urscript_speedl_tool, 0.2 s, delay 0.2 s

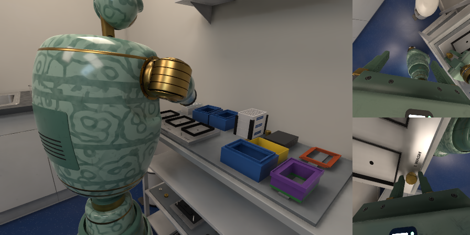R -144 343 1026, 0 100 1, -38 1 -93, 36. L -347 182 1096, 0 100 1, 96 0 -27, 110. Base. Camera 400, 0 33 94, 100 -1 0

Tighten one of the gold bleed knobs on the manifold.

speedl(in_tool([0.000, -0.001, 0.004, 0.00, 0.00, -0.04]), a=5) # right
rq_move(171) # right
speedl(in_tool([0.000, 0.000, 0.000, 0.00, 0.00, 0.00]), a=5) # left
rq_move(0) # left
set_base([0.000, 0.000, 0.00])
